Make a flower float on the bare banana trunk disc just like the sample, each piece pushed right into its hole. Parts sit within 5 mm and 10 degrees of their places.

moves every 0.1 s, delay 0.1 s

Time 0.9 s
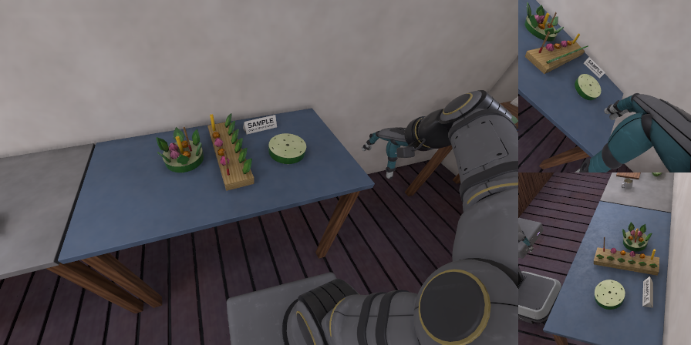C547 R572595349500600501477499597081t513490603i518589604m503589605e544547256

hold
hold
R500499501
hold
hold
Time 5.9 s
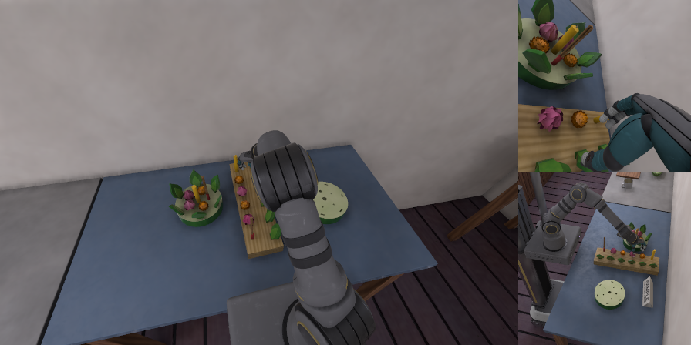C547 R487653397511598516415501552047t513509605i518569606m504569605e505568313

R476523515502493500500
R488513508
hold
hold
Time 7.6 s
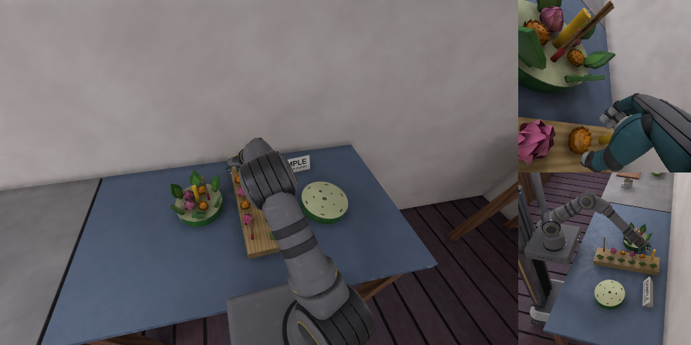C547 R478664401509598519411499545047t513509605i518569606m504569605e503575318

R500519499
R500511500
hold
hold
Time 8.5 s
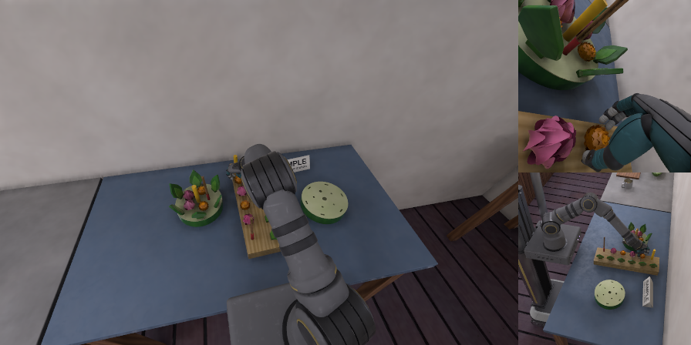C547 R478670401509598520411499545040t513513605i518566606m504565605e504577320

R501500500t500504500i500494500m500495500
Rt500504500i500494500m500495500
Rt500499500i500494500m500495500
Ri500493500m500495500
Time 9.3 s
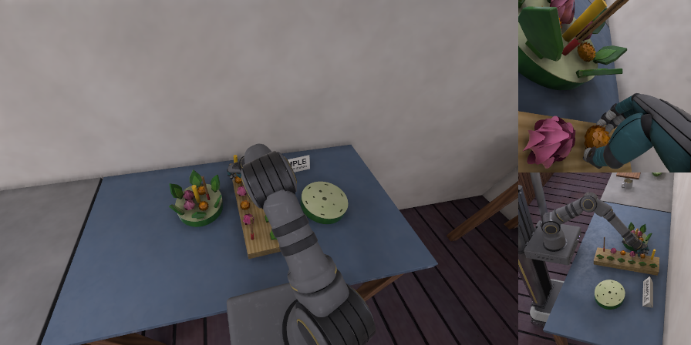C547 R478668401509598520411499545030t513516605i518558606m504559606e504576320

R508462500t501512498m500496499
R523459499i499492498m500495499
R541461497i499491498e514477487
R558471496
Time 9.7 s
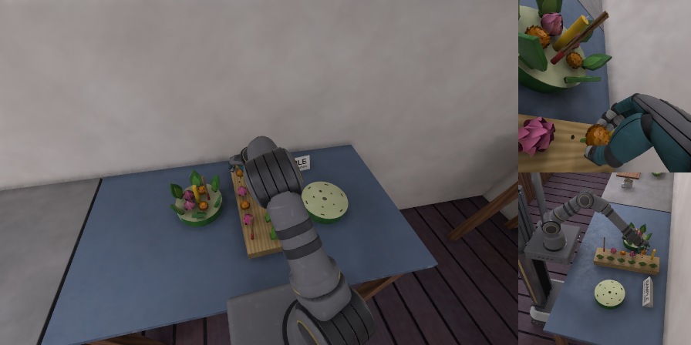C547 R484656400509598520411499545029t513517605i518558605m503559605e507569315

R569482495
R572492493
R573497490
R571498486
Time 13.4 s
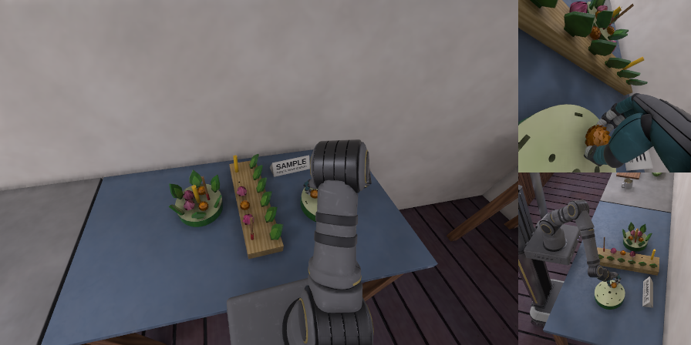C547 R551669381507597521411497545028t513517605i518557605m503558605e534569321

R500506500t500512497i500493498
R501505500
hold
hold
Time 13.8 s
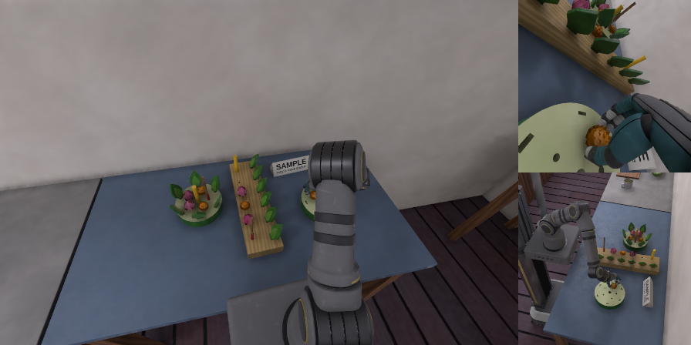C547 R552670381507597521411497545028t512517604i518557605m503559605e533570322

hold
Rt500509499i500495499m500496499
R500499500t500503500i500498500m500499500
R500498500t500499500i500501500m500501500
R500497500t500499500i500501500
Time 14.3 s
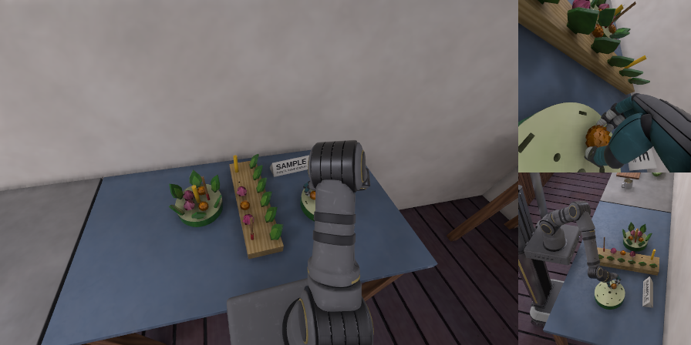C547 R552670381507597521411497545030t512516605i518558606m503559606e533570322

R500492501t500498500i500502500m500502500
R500486501t500498500i500502500m500503500
R500476500t500495500i500507500m500507500
R498467500t501494500i500509500m500508500
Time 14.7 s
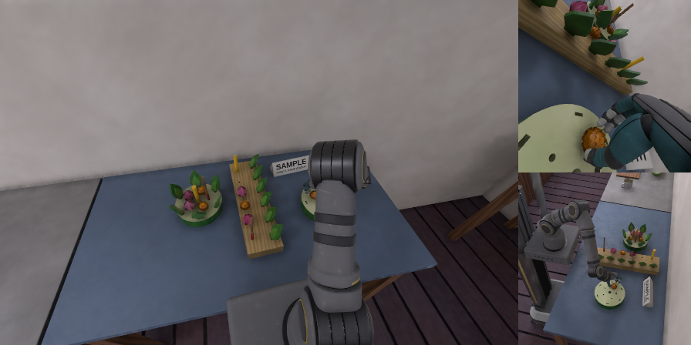C547 R552666381507597521411497545036t512513605i518561606m503563606e533568320

R487460500500498500500t501496500
R472459501500496500500
R455467502499493500500
R444477502499491499500
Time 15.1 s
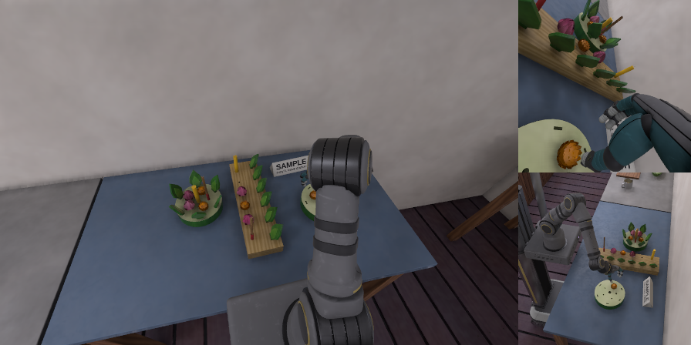C547 R544654381507597521409497542047t513509605i518568606m503569606e529561313

R437486502499490499500
R434492500499490500500e480493487
R434496496499490500500e480495488
R434498492500490500500
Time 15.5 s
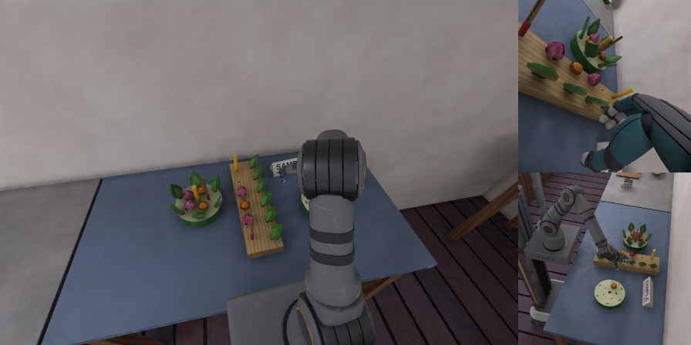C547 R523650381505598521405498531047t513509605i518568606m503569606e523558308

R434498486500490500500
R434497481500490500500
R438500478499490500500
R442506477499490500500
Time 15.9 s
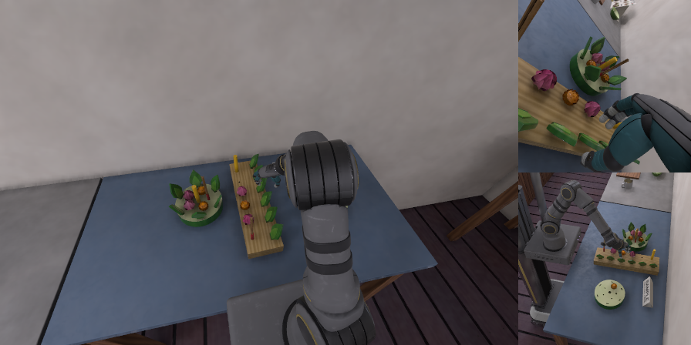C547 R502649376504598522402499520047t513509605i518568606m503569606e519555303

R451519479499492500500
R462528484500494500500
R476529490500496500500
R488523495
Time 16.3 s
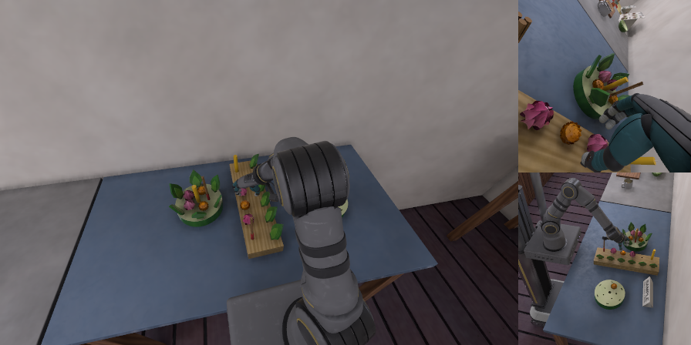C547 R487657370502598521401500513047t513509605i518568606m503569606e515557304

R496514499
hold
hold
hold
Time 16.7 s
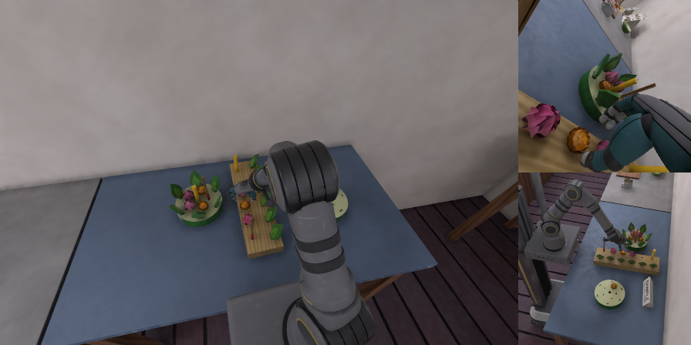C547 R486660370502598521401499512047t513509605i518568606m503569606e514558305

hold
R500504499
R499509499
R499518498e493508509
R500524499e492511512
R501524499
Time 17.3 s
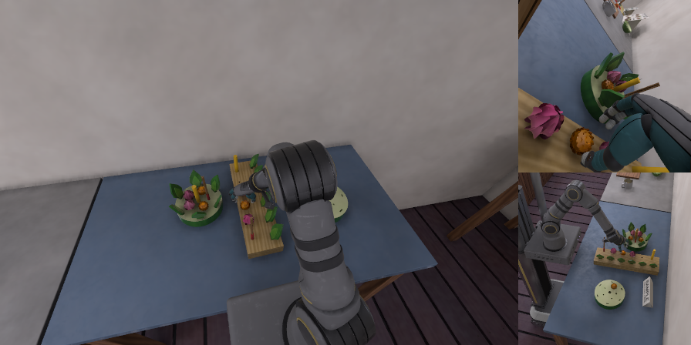C547 R486664369502598521401499512047t513509605i518568606m503569606e512560308

R501519499
R501511500
hold
hold
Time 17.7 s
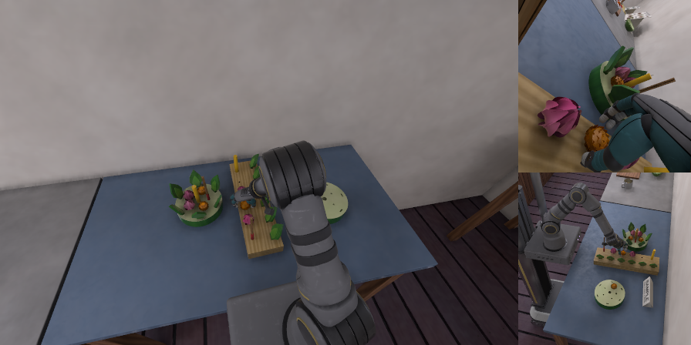C547 R486670369502598521401499512047t513509605i518568606m503569606e511563311

hold
Rt500504500i500497500m500497500
Rt500506500i500495500m500494500
hold
Rt500505500i500495500m500494500
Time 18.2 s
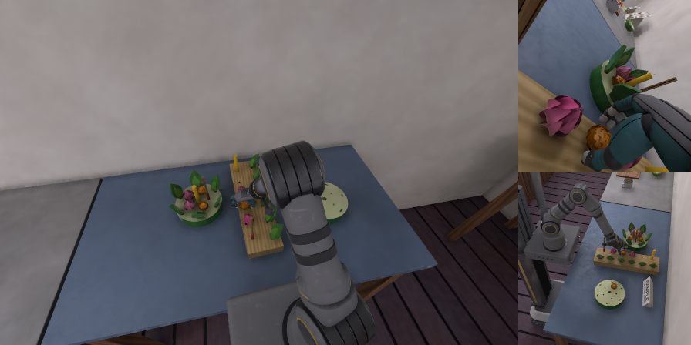C547 R486670369502598521401499512040t513513605i518565606m503565606e511563311

Rt500504500i500494500m500494500
Rt500504500i500494500m500494500
Rt500504500i500494500m500494500
Rt500501499i500499499m500498499
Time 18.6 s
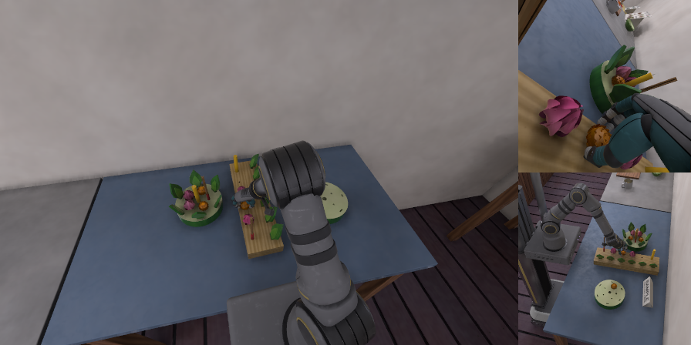C547 R486670369502598521401499512031t513516605i518559606m503560606e511563311

Rt500506499i499497499m500498499
Rt500511498i499495498m501497498
R501499500t501513498i499493499
R501493499m500496499
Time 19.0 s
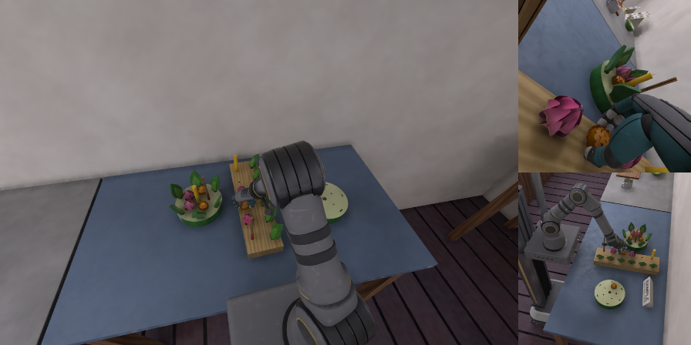C547 R486670369502598521401499512029t513517604i518558605m503559606e511563311

R501485499i500493499m500495499
R501471500
R503460503500501500500t500511498
R513450510500505500500
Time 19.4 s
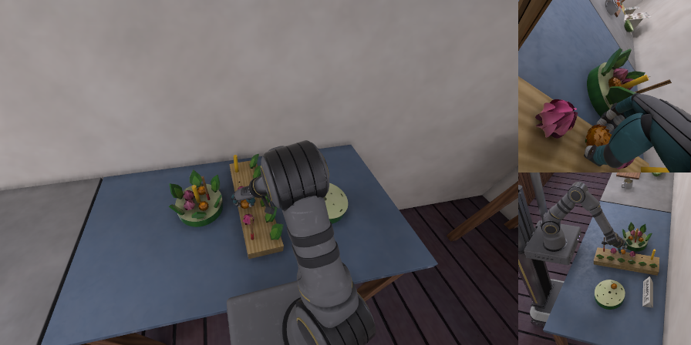C547 R486665369502598521401499512029t513517605i518558605m503559606e513559306

R526449518500508500500
R542458527500513500500
R554473534500516500500
R561489538500518500500
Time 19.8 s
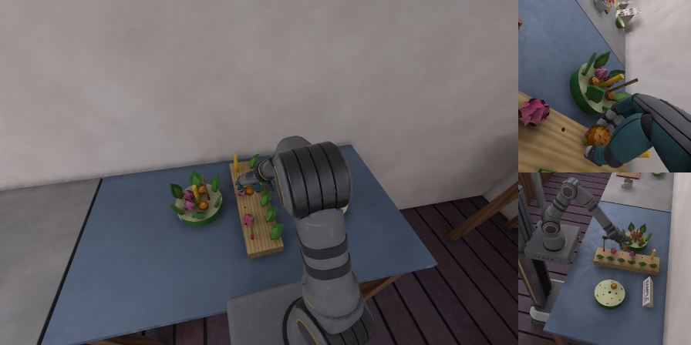C547 R495649375504598521402499522029t513517605i518558605m503559606e518555302

R563500539500519500500e505512523
R564507536500519500500
R564510532500520500500
R566509525501521500500
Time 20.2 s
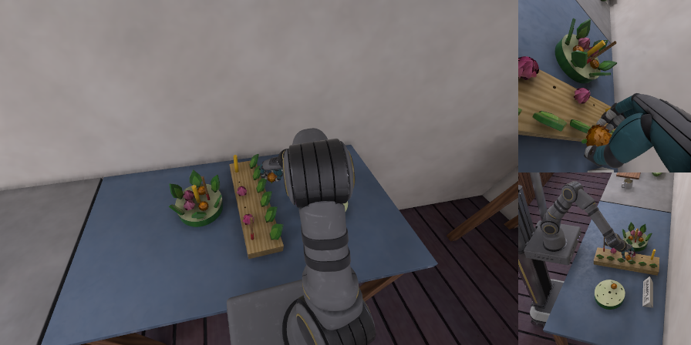C547 R515649387508598519409499542029t513517605i518558605m503559606e520559309

R569508518501522500500
R572507508501522500500
R574508500501522500500e517506509
R574509492501521500500e517505507
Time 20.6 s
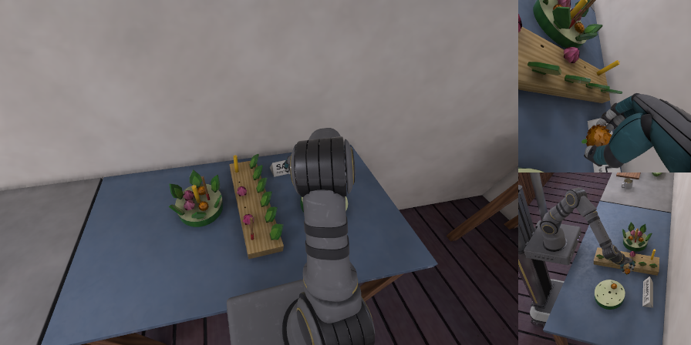C547 R538652392512598517422499563029t513517605i518558605m503559606e526562314

R573510488500521500500
R568515486500519500500
R559520487500517500500
R540523491500512500500
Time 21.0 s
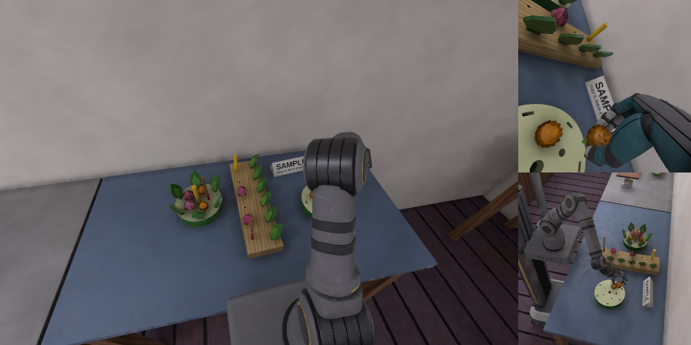C547 R562656388516598514439498579029t513517605i518558605m503559606e532564317

R522521495500507499500
R508514498
R502507499
hold
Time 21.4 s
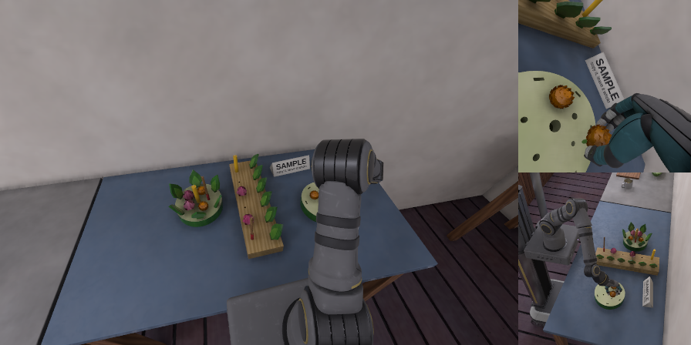C547 R569662387517598513445498584029t513517605i518558605m503559606e534567319

hold
hold
hold
R500501500499500502500
R499502499498500503500
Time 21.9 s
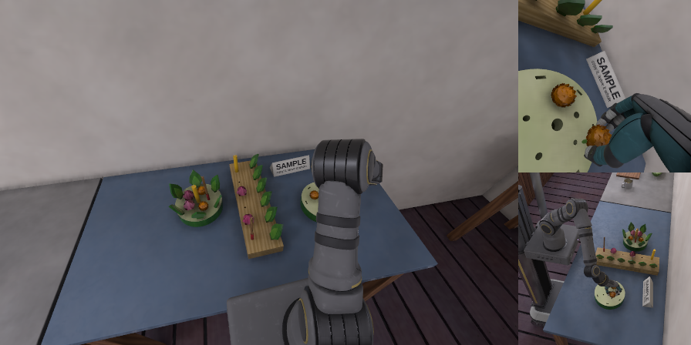C547 R569662386517598513445498584029t513517605i518558605m503559606e534567319

R499504499498500503500
R500505499
R500506499499500501500
R500506500
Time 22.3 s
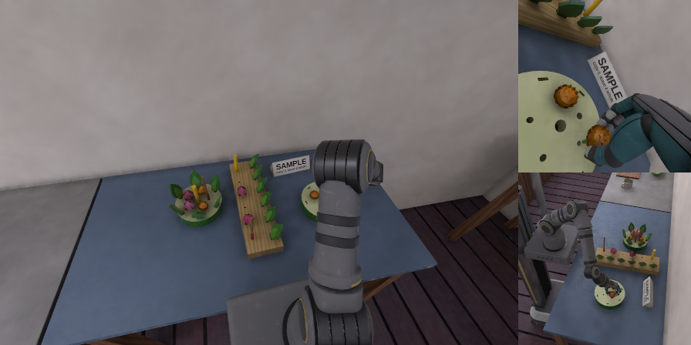C547 R569664386515598511446499584029t513517605i518558605m503559606e535568320

R500506500
R500507500
R500507499
R500507499
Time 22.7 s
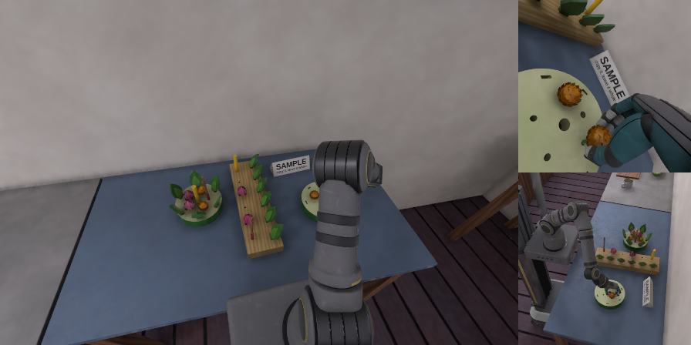C547 R569666386514598511446499584029t513517605i518558605m503559606e535569321

R500507499
R500507500
R500507500
R500507500
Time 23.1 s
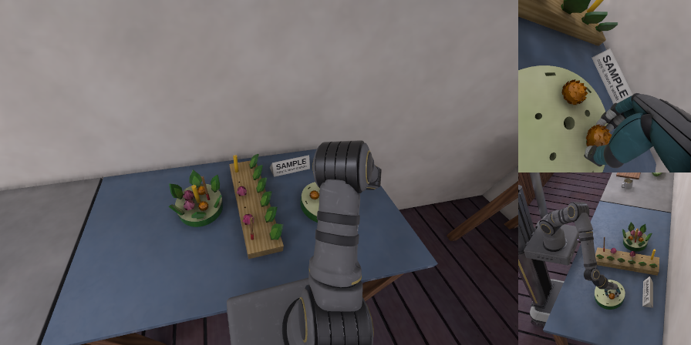C547 R569669386514598511446499584029t513517605i518558605m503559606e536570322

R500507499
R501507499
R501505499
hold
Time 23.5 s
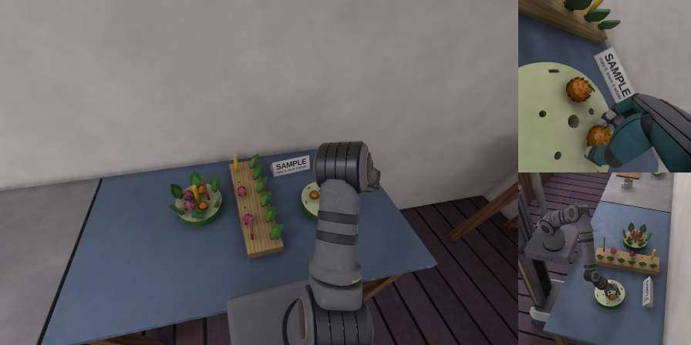C547 R569671385514598511445499584029t512517604i518558605m503559606e536571323

R500499500
hold
hold
R500500500
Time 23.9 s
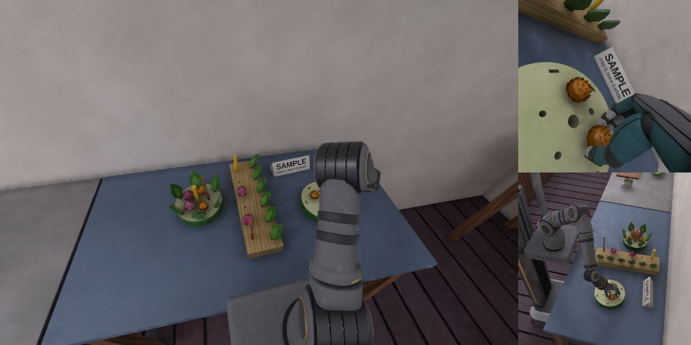C547 R569670385514598511445499584029t512517604i518558605m503559606e536571322

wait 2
Rt501506499i500497499m500497499
R499499500t501500500i500499500m500499500
Rt500499500i500501500m500501500
R500497500t500498500i500502500m500502500
R501493500t500498500i500503500m500503500
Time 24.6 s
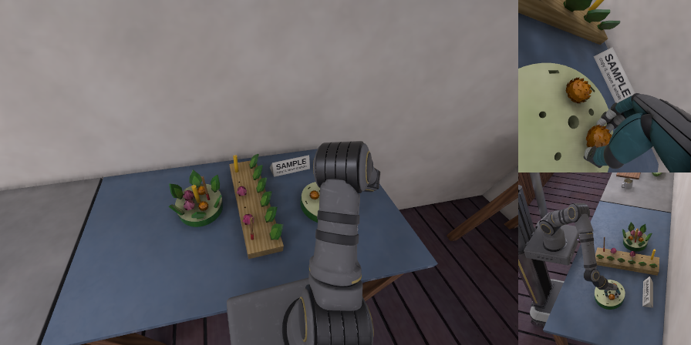C547 R569670385514598511446499584032t512515605i518559606m503560606e536571322

R501486500t500497500i500503500m500503500
R498477501t500493500i500509500m500509500
R493469501500502500500t500495500
R476468504500506500500m501505499
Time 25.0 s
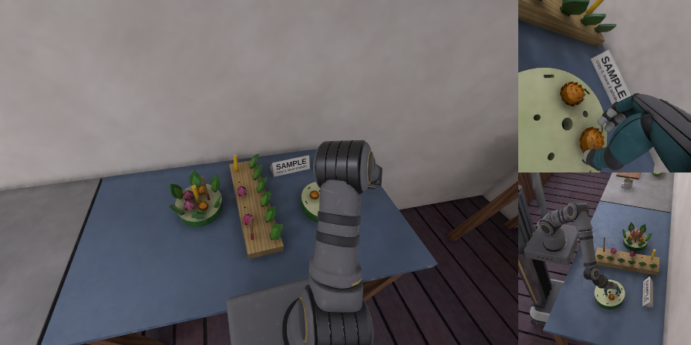C547 R568664385514598511446499584045t512510605i518567606m503568606e535567319

R457472507500510500500
R442481510500512500500
R435488511500514499500
R434494512500515499500i499500500
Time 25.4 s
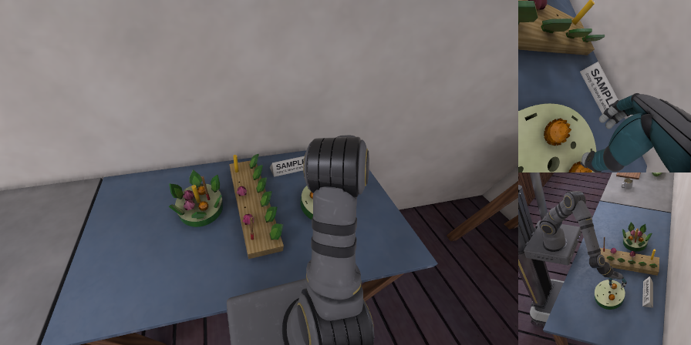C547 R553656388516598509457499590047t512509605i518569606m504569605e526560312

R433496512500515499500
R432497510500515499500
R431497506500515499500e458502486
R431498502500515499500e444509484
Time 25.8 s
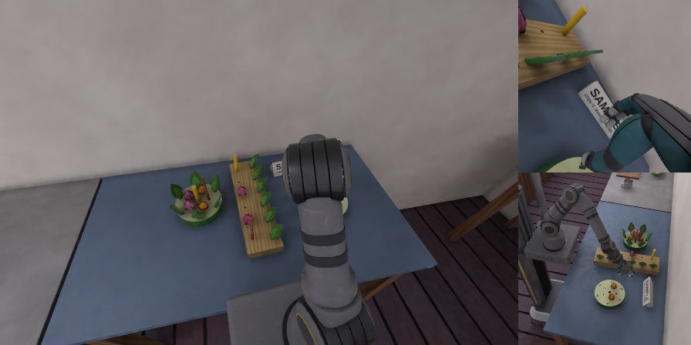C547 R530655391518598505473500596048t512509605i517569605m504569605e516559307

R432498499501515500500e428520479
R433498497501516500500e418532472
R434496495501516500500
R433496492501516499500
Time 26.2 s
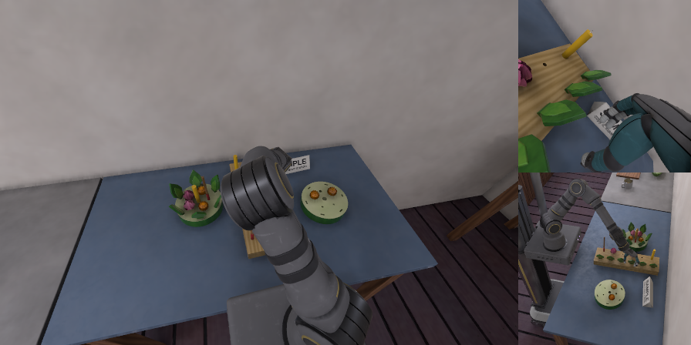C547 R509655390519598502490500600048t512509605i517569605m504569605e492567299

R433496490501515499500
R437500488501514499500
R445505488500513499500
R461510491500510500500
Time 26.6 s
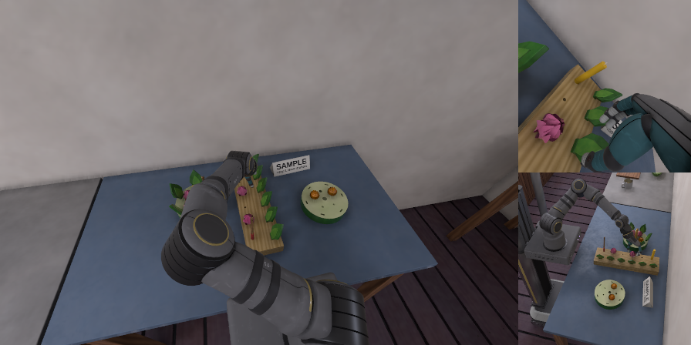C547 R488655387521598499506499600048t512509605i517569605m504569605e474584287

R476512494500506500500
R489509498
R496505499500501500500
hold
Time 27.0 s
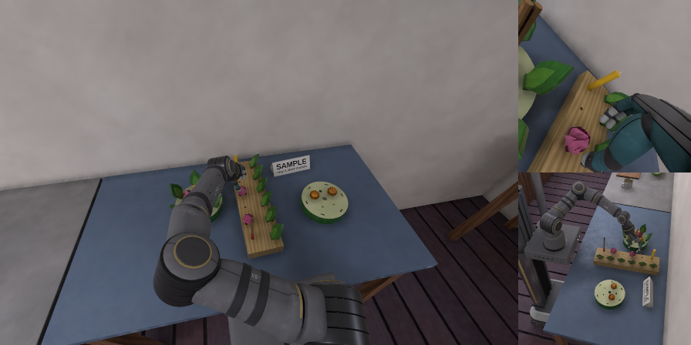C547 R481658385521598498512499599048t512509605i517569605m504569605e470590285

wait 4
R502499501
hold
hold
hold
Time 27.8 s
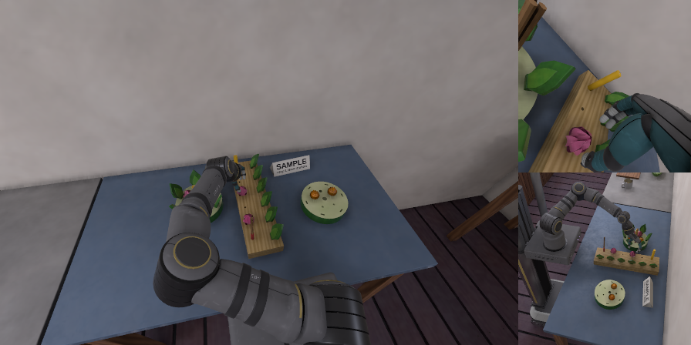C547 R481658385521598498512499599048t512509605i517569605m504569605e470590285

hold
R501505501t500501500m500499500
R501512501e498507502
R501522501e497512504
R501529501e496516505
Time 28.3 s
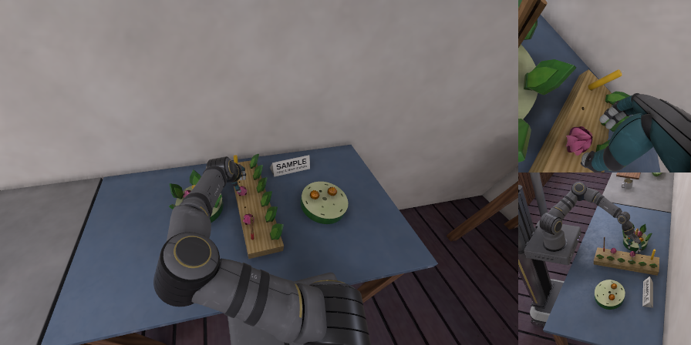C547 R481660385521598498512499599047t512510605i517569605m504569605e470592286

R501528501
R502522501
R501512500
R501506500
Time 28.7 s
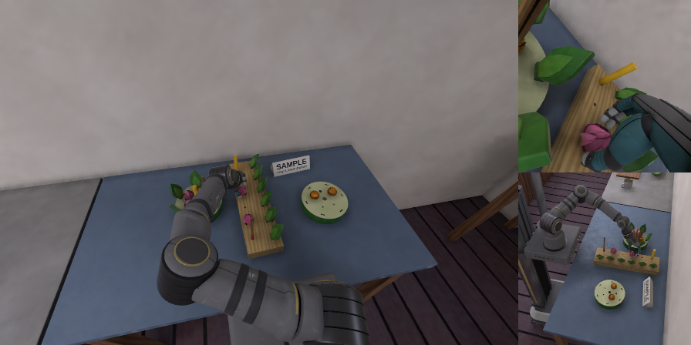C547 R482669386521598498512499599047t512510605i517569605m504568605e469596287

hold
hold
hold
Rt500503500i500497500m500497500
Rt500505500i500495500m500495500
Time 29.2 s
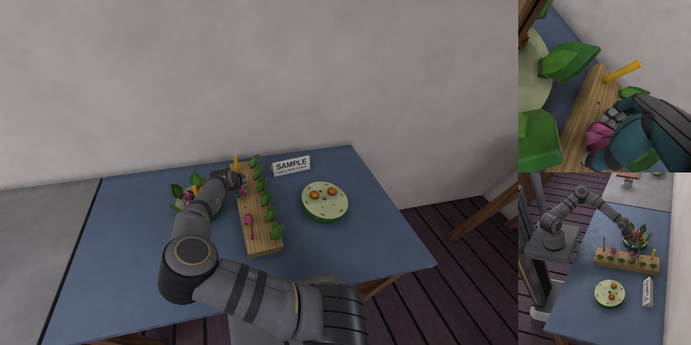C547 R481670386521598498512499599046t512510605i517568606m504568605e469596287

hold
Rt500505500i500495500m500495500
Rt500504500i500495500m500495500
Rt500504500i500494500m500495500
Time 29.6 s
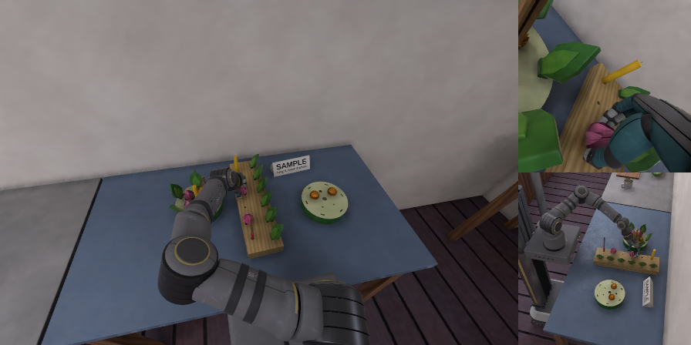C547 R481670386521598498512499599034t513516605i517562606m504562605e469596287

Rt500504500i500494500m500495500
Rt500505500i500494500m500495500
R501499500t500500499i500499500m500495500
R501494500t500504499i500497499m500500499
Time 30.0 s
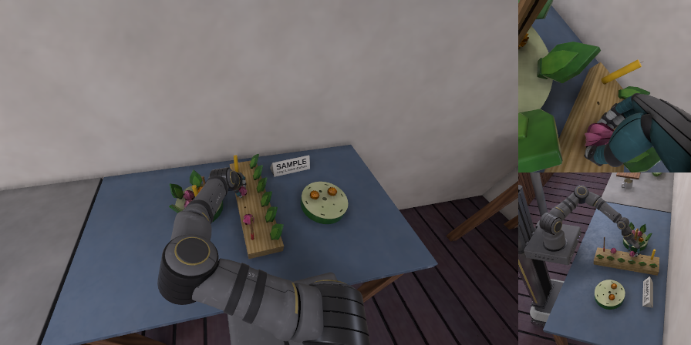C547 R481670386521598498512499599028t512517605i517558606m504557606e469596287

R502487500t501508498i500494498m500499499
R501475500t501513498i500492498m500498499
R502464500500501500500
R509452502500503501500i500492498m500497499
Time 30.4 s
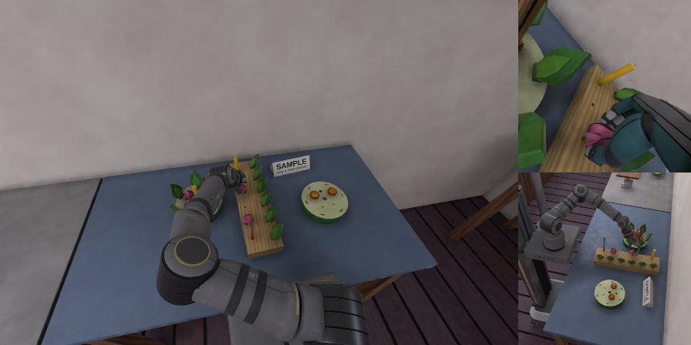C547 R482663385521598498512499599027t513519604i518558605m504558605e470593286

R520447503500507500500
R537455503500512500500e506486503
R551469502500517500500e504494506
R562486501500520500500e503501512
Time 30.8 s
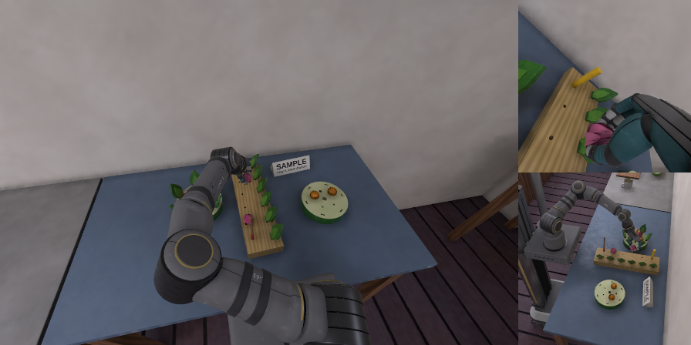C547 R491648386520598496523499597026t513519605i518558605m504557605e472587286

R566498499500522500500
R568505497500523500500
R567509495500523500500
R567511492500522500500
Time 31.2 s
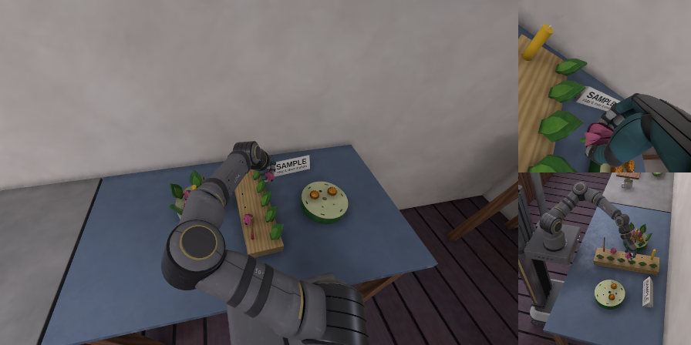C547 R512648385518598491547499588026t513519605i518558605m504557605e473588292

R568512488500521500500t501509498i499493498e505508521
R567512484500521500500t501507499i499494499m500498500
R566512481500521499500
R566513478500521499500t501508498
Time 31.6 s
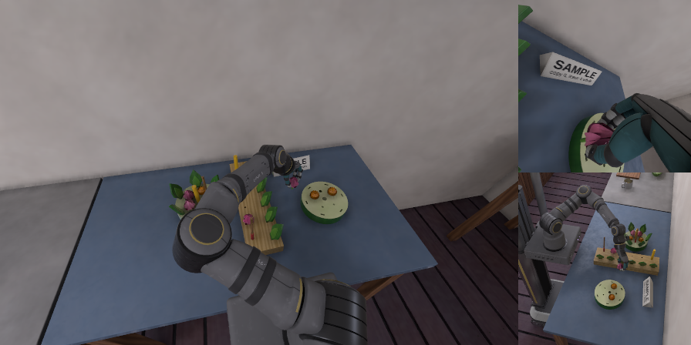C547 R534653381516598487567499575027t513518605i518558606m504557605e475590299

R564514476500520499500t501509498i500493498m500498499
R559517478500518500500
R550519481500515500500
R534520488500510500500e507511517
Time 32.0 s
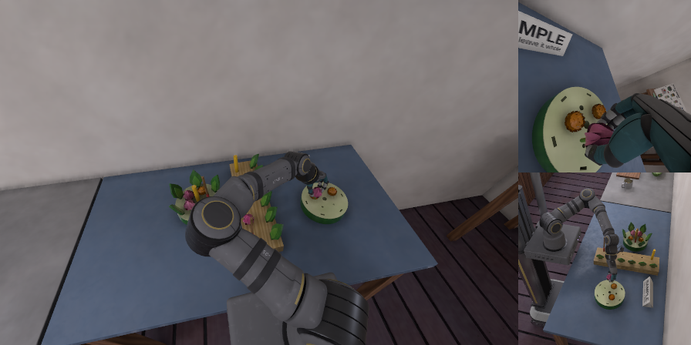C547 R553658373513598484581499559027t513519604i518557605m503557605e479592306

R518518493t501508499i499494499e504511511
R506512498e501508505
hold
hold
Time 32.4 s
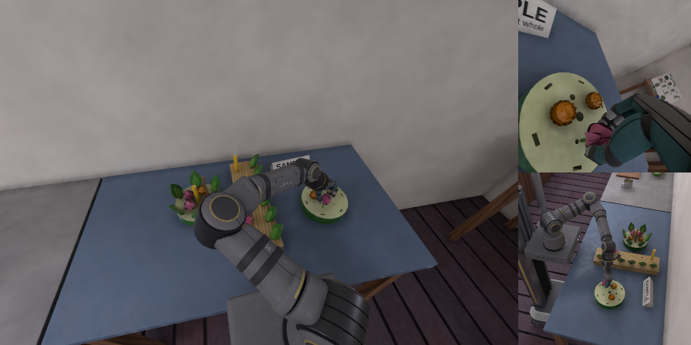C547 R558663372512598484583499555027t513518605i517558606m503557605e480594309

hold
R501500500
hold
R501500500501500501500
R502501500503501504500
R502502499503501505500
R502503500503500504500
